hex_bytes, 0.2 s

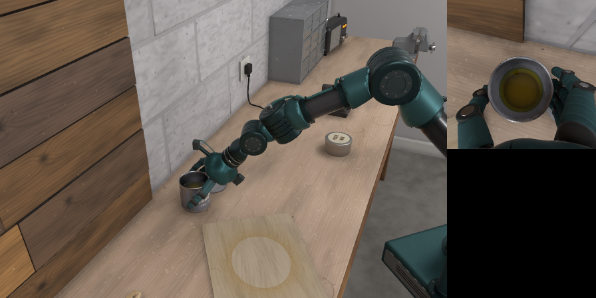R -98 747 984, -65 75 11, 17 0 99, 103, tips 0 -63 144, 35 59 147, 12 59 147, -12 59 147, -35 59 147. Camera 799, -2 53 85, 100 3 0

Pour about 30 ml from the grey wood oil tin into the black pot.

7EE8018228008008003CD80081D8088007DA7FF8007DA7FF8007DA7FF8007DA7FF
